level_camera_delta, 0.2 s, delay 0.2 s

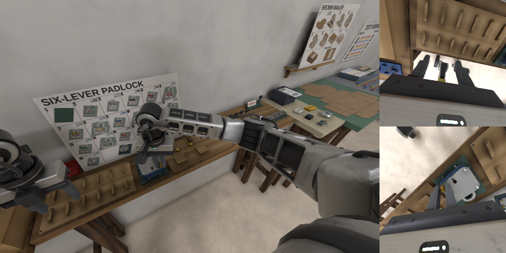R -106 434 312, 0 100 -1, -100 0 0, 13. L -345 397 164, 0 100 0, 88 0 48, 61. Base. Camera 489, 0 64 77, 100 0 0

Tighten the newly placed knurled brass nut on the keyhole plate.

R499500501501412500515 L500500500 B500500500
